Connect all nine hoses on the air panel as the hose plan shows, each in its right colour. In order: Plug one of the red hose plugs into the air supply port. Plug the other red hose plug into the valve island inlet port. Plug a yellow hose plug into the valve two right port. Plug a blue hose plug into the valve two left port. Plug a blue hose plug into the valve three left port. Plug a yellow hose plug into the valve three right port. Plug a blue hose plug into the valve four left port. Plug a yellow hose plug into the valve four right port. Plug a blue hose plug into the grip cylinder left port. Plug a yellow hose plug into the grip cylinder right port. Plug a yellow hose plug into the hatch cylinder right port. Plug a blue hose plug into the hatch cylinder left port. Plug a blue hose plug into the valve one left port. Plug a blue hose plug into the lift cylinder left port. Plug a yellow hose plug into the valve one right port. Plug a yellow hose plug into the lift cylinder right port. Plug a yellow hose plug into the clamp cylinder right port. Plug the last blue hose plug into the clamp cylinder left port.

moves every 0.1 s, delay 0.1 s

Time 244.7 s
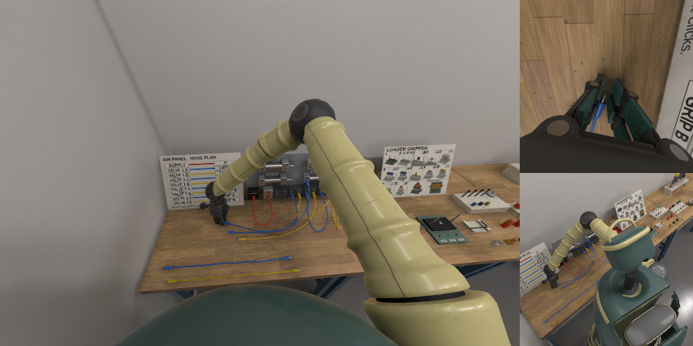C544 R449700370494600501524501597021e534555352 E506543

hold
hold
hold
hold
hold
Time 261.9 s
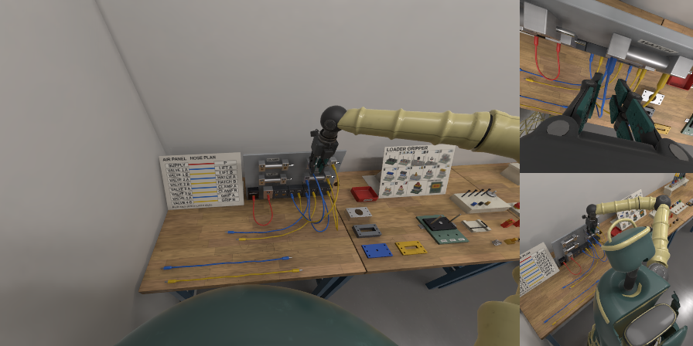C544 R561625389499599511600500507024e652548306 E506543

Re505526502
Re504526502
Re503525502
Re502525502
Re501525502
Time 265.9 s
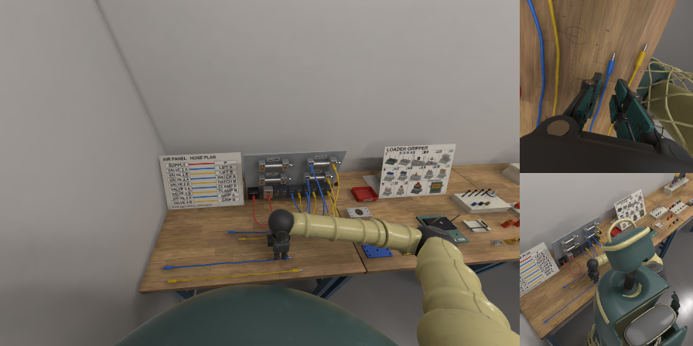C544 R520687323505600499507499400024e636638308 E506543

hold
hold
R501503499
R503506499500499500500e503503494
R503510499500498500500
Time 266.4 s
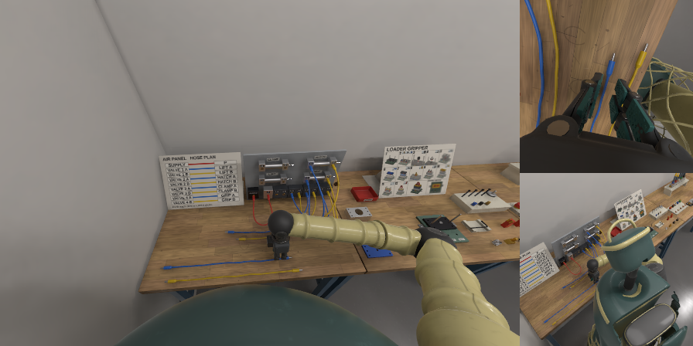C544 R520688322506600500507500400024e636640307 E506543

R503513499
R502516499500499500500
R501515499500499500500
R501511500e501505495
R501506500
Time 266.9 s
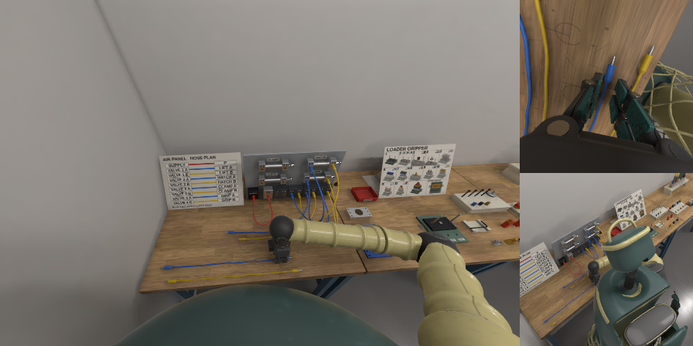C544 R522695322506600500509500400024e637642304 E506543

hold
hold
R499500500
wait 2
R500502500
R500504500
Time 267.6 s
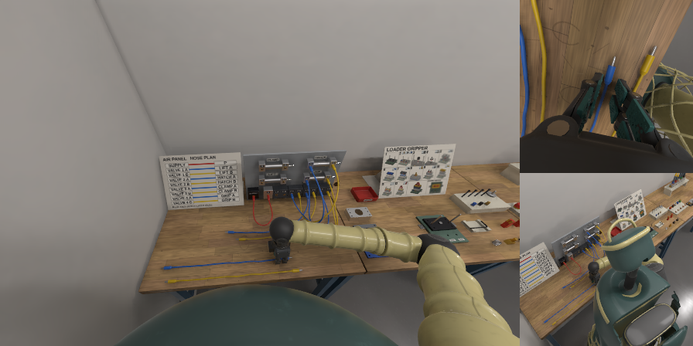C544 R522696322506600500509500400024e637643303 E506543

R500505500
R499505500
R499504500
R500503500
R500503500
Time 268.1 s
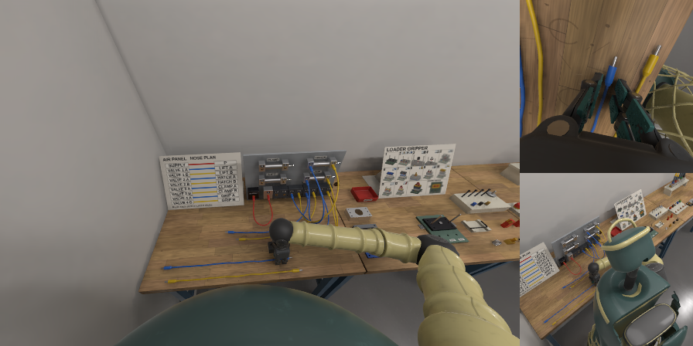C544 R522699322506600500509500400024e637643303 E506543

R500503500
hold
hold
hold
R499500499500500500492
R498501499500500500476
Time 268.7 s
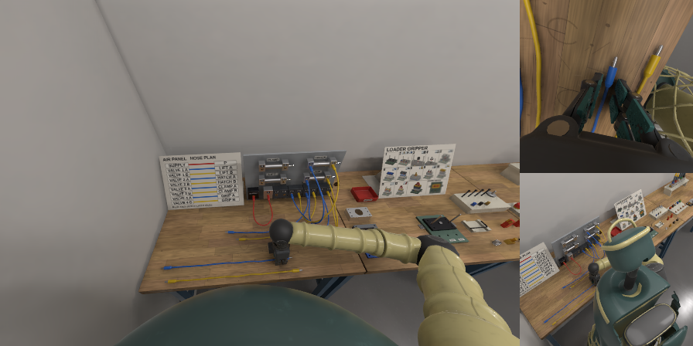C544 R522700322506600500509500400024e637644303 E506543

R498501500
hold
R499501500
hold
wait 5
R499490500e500499501
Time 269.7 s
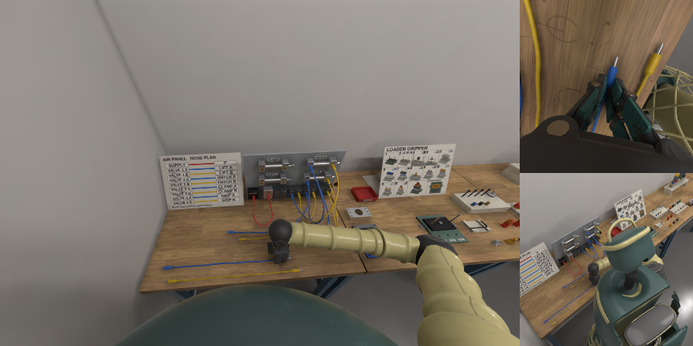C544 R521700322506600500509500400012e637644303 E506543

R500480500500499500500
R501478501500495500500
R503480502500491499500e502488507
R508484507501487498500
R512487512501484498500
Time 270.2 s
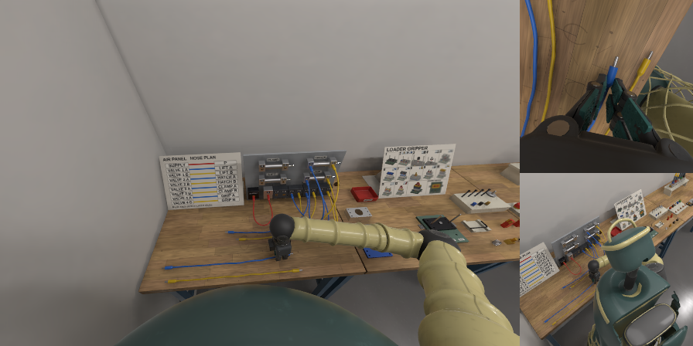C544 R522692322506600501517500401012e637640305 E506543

R514490515500482498500e511481502
R514492517500482498500
R511493518500482499500
R506494519501482499500
R502494518501482499500e502488506
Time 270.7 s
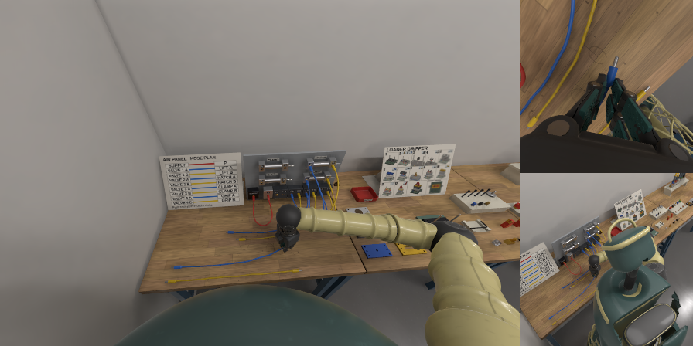C544 R529686331508600504547500412012e642630307 E506543

R500494518500482500500
R500494519500482500500
R500495520500482500500e501489506
R499495521500482500500
R500496521500482500500
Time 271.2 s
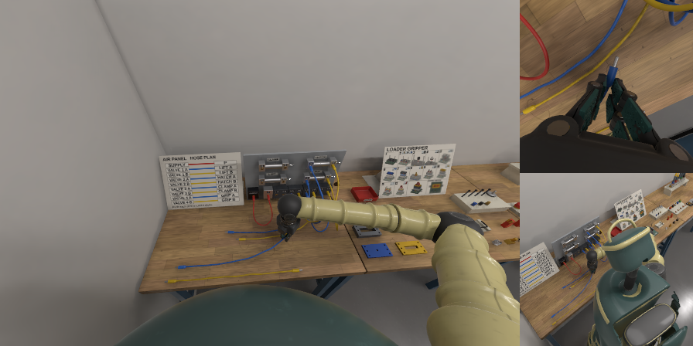C544 R530683342507600507577500436012e643622311 E506543

R500496523500482500500e500490504
R499497523500482500500
R498497524501482500500
R498498526501482501500e497492507
R497500529501482500500
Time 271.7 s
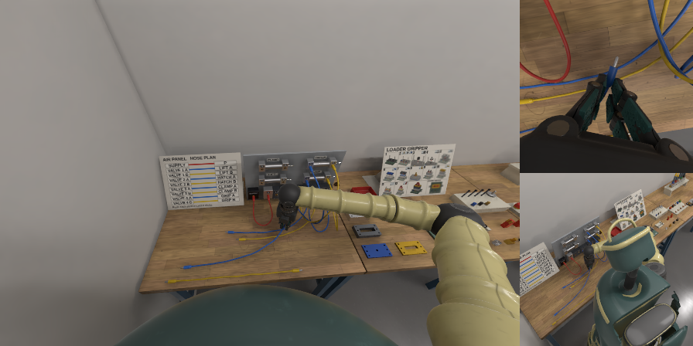C544 R529681355504599510594500466012e642616314 E506543

R495502533501482500500e491494510
R492503536501482500500
R490505537501483500500e486497513
R492504536501485500500
R494503532501489500500
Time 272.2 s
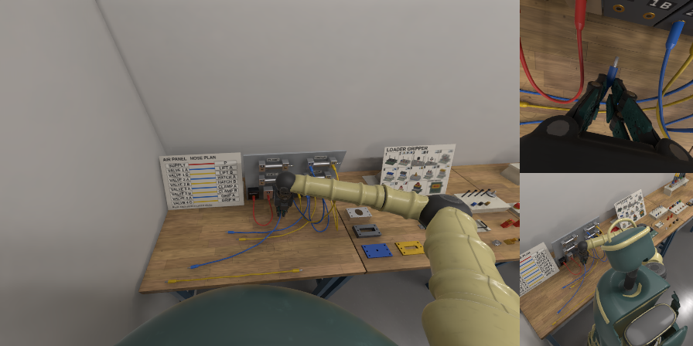C544 R526683374500599511600500499012e637613320 E506543

R496502524501494500500e492500507
R497501516
R499500509
R500499504
hold
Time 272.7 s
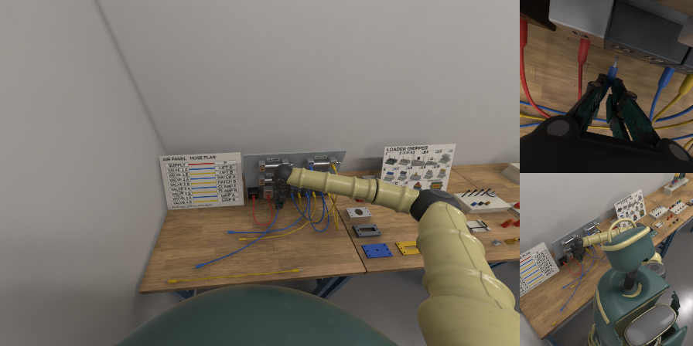C544 R525684384499599511600500507012e632612325 E506543

hold
hold
R499500501
R499499502
hold
R500499502
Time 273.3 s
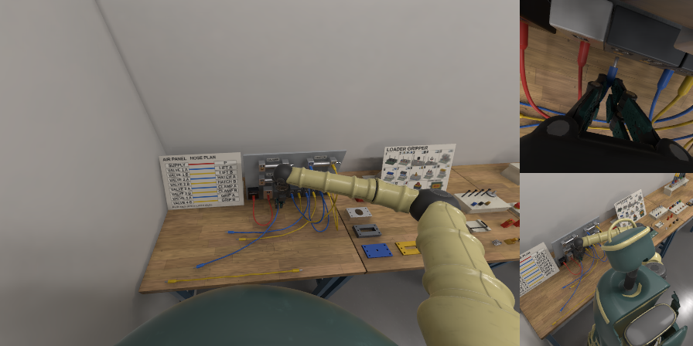C544 R524684385499599512600500507012e632612325 E506543

R500499502
R500499502
R499500502
R499500502
R500500503
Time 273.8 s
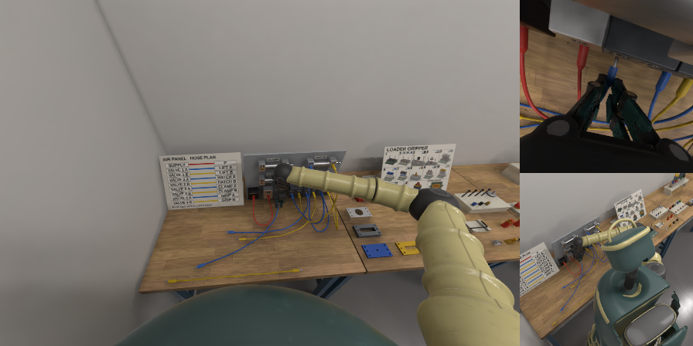C544 R524684386499599511600500507012e631612325 E506543

R500500503
R499500502
R500500503
R500499502
hold
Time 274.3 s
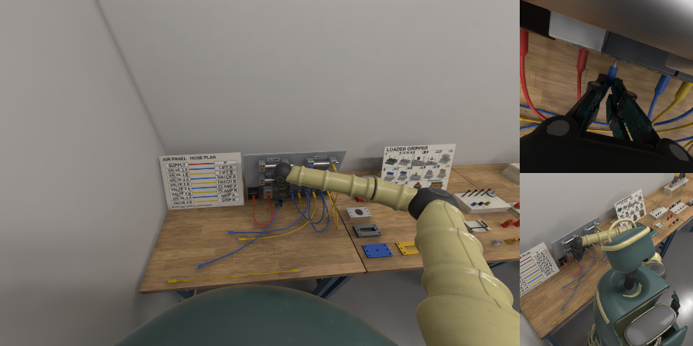C544 R524684387499599511600500507012e631612326 E506543

hold
R500500501
R500499502
R500499503
hold
R500499503
R500499503
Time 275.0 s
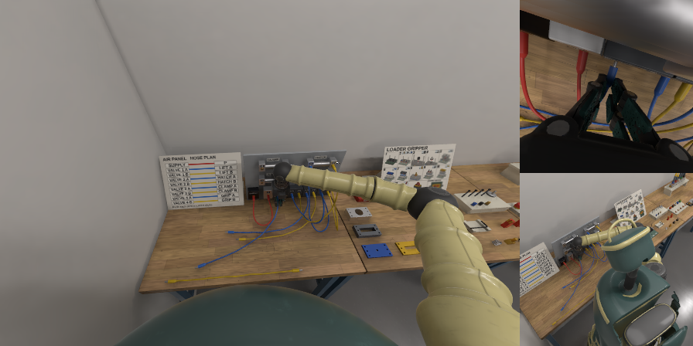C544 R524684387499599511600500507012e631611326 E506543

R500499504e500504499
hold
R500500503
R500500504
R500500505
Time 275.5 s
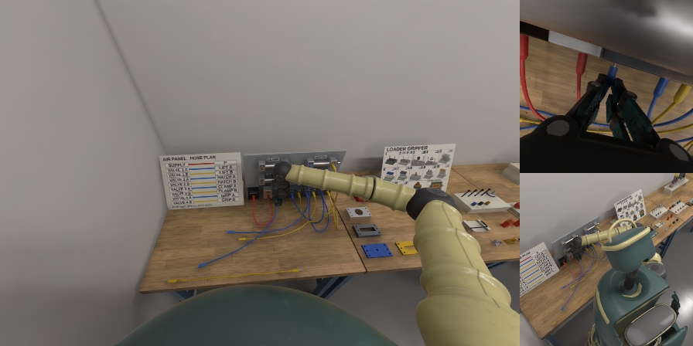C544 R524683388499599511600500507012e630612326 E506543

R500500505
R500500505
R500500506
R500500506
R500500507
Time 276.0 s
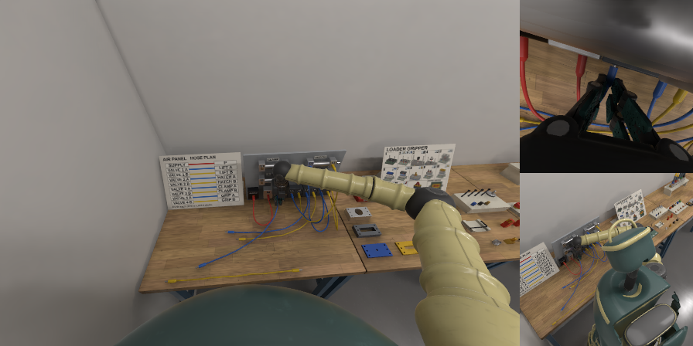C544 R524683389500599510600500507012e630612327 E506543

hold
R500500505
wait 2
R500500501
R500500499
R500500497
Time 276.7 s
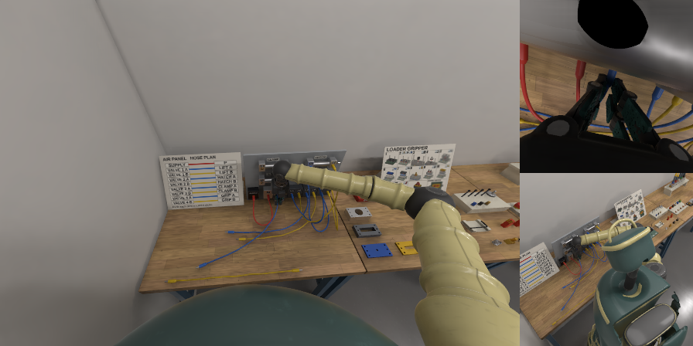C544 R524683390500599511600500507012e629612327 E506543

R500500496
hold
R500499496
hold
hold
R500499498500500500514
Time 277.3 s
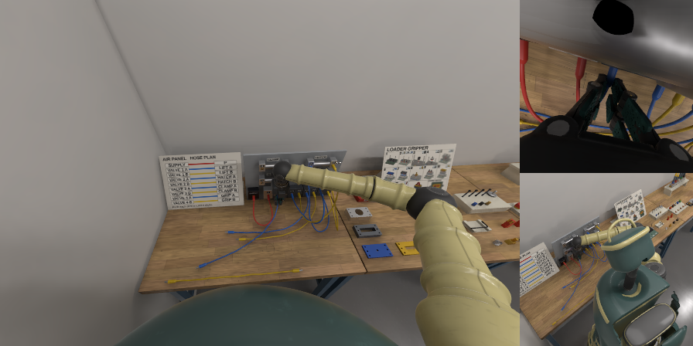C544 R524683389499599512600500507012e630612326 E506543

R500499500500500500512
R500499501
hold
R500499500
R500496498
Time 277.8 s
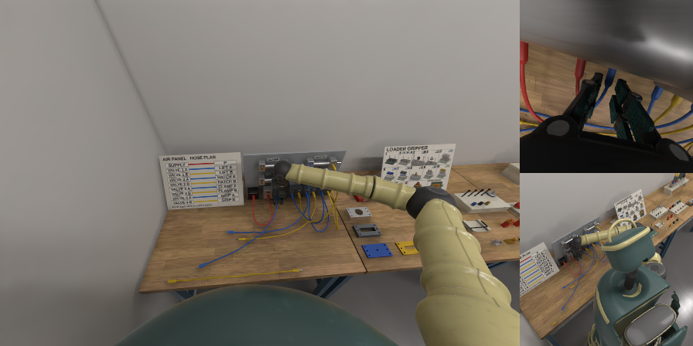C544 R524683390499599512600500507024e630611326 E506543

R500492496
R500487495e503497498
R500481493
R500479491
R500485494
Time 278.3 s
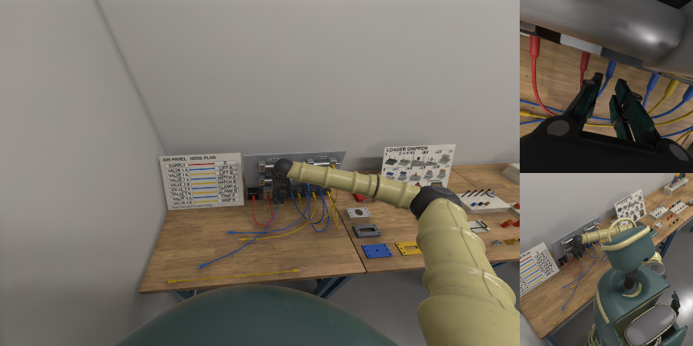C544 R524677387499599512600500507024e631610326 E506543

hold
R500500500
hold
R499499499500499500500
R498498493499496500500e502502499
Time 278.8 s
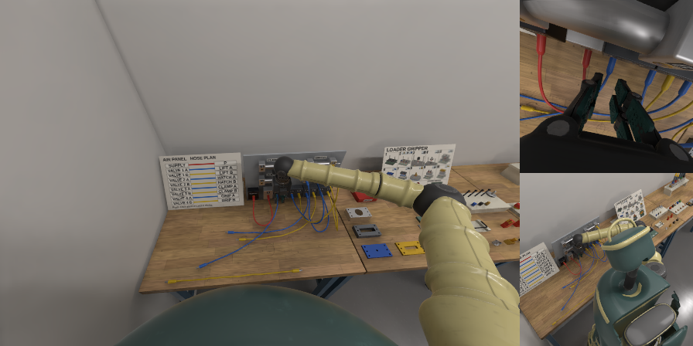C544 R524674386499599512600500507024e632607326 E506543

R496497487499493500500
R494495480498490500500
R492493476498487499500e502497499
R490495473497485499500
R488496472497484499500
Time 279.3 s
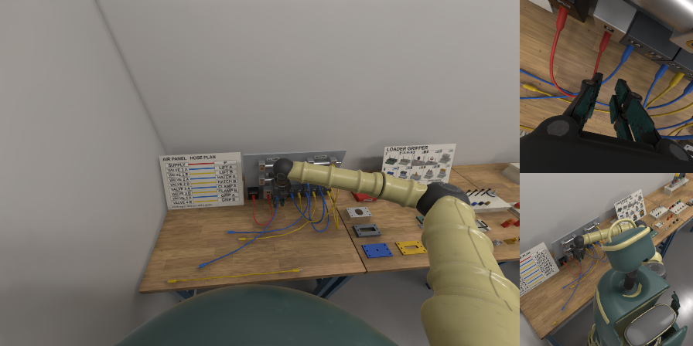C544 R521671376498600509597500525024e633606325 E506543

R487497473498483499500e497499502
R485499474498483500500
R483500475499484500500
R481501476499484500500e491502507
R478500477499483500500
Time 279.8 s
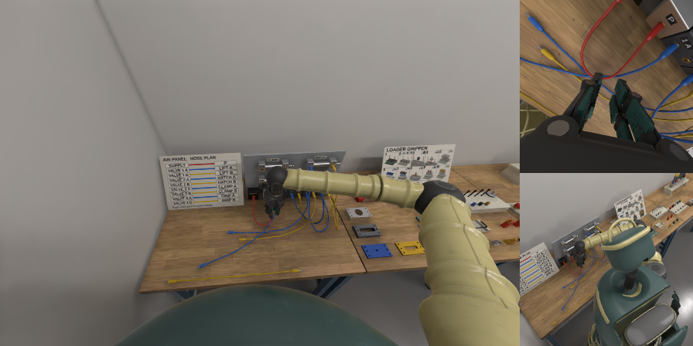C544 R513671362497600506585500553024e631605327 E506543

R476501477500483500500e485503510
R475501478500483500500
R473502478500483500500e480504512
R471502480500484500500
R470503480499484500500e475504514
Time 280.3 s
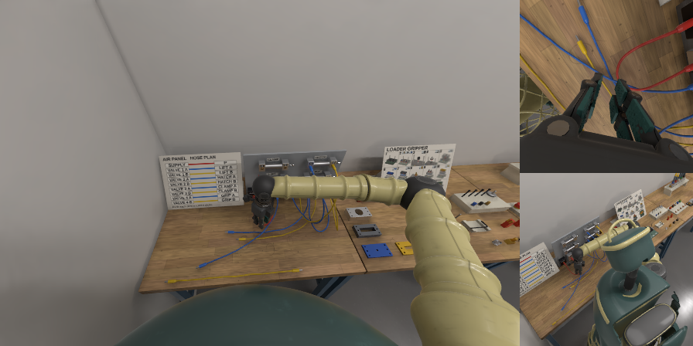C544 R500671350495600504563500578024e623606333 E506543

R470502481499483500500
R469503481500483500500e472504513
R468503481500483501500
R468503481500483501500e469504513
R468503481500484500500
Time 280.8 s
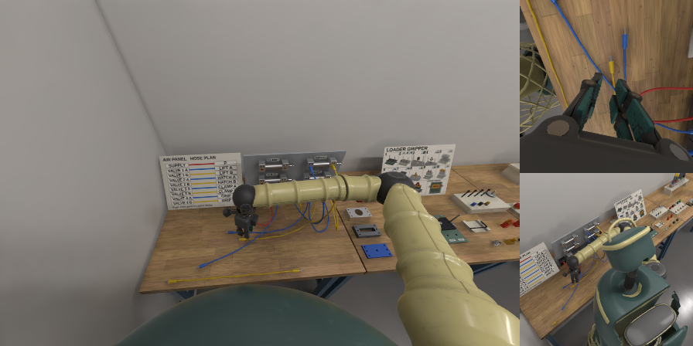C544 R484674341494600502538500592024e608609341 E506543

R468503481500484500500e466504512
R468503482500483500500
R468506482500483500500e466504509
R469507482500483500500
R469509482500483501500e466507506
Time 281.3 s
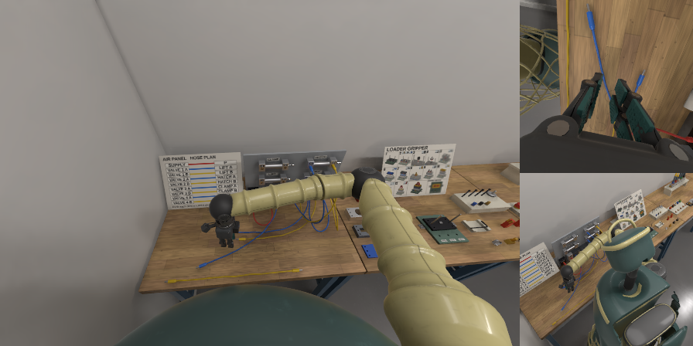C544 R465676330494600500504500600024e589609347 E506543

R468513483500484501500
R468516483500484500500e464510503
R471517486500485500500
R474516488500487501500
R481512491500490501500e479507501
